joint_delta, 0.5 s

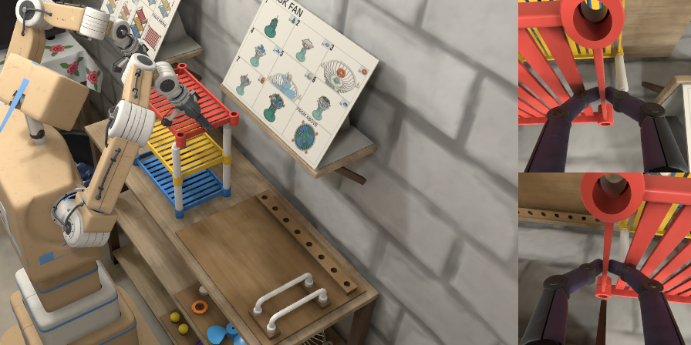R joints 154 1 -116 83 -72 32 75, 472 -111 360, 51 -6 -86, -3 100 -8, 0, tips 0 -7 145, 0 9 145. L joints 154 18 -115 95 -74 28 75, 465 192 359, 50 0 -87, -2 100 -1, 0, tips 0 6 145, 0 -9 147. Torso joints 408. Base. Camera -243 -1370 1528, 43 59 -68, 83 -55 4

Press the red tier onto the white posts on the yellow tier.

R500506499505500497499500t500527483i500460470 L500494499496498500501500t500473483i500544467 B501546499
